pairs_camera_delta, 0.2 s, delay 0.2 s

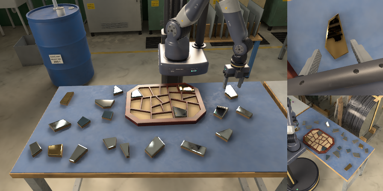R 462 -51 1093, 4 78 63, 100 -8 3, 69. Base. Camera 722, -5 -78 -63

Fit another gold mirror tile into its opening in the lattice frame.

position x=+1 y=+2 z=+2 rotation rx=+0.0 ry=-0.2 rz=-0.5 | base forward=+0 left=+0 turn_left=+0.0
